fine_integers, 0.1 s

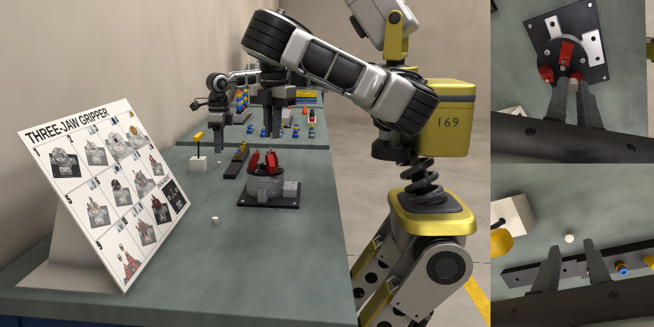R 520 -287 921, 0 0 -100, -1 -100 0, 30. L 327 -12 1029, 0 0 -100, -86 51 0, 13. Base. Camera 242 1135 1257, 13 -96 -26, -99 -13 0
51958,-28681,92109,31375,-190,24,3003,32741,-1169,102872,-15530,27307,47,1294,0,0,0

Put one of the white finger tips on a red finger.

51954,-28666,92126,31379,-191,21,3003,33308,-2850,102581,-15514,27302,-62,5,1,1,0
